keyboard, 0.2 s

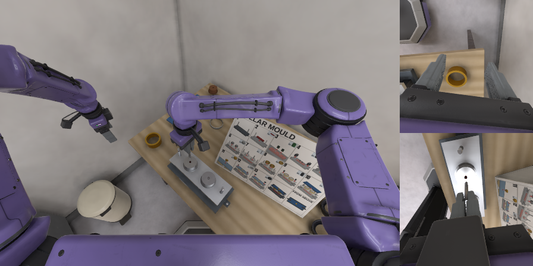R -41 493 279, 1 100 0, 67 0 74, 7. L -379 536 378, 0 100 0, -52 0 85, 69. Base. Head 0 55. Camera 1518, 0 82 57, 100 0 0

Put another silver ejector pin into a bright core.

R> f1 x7
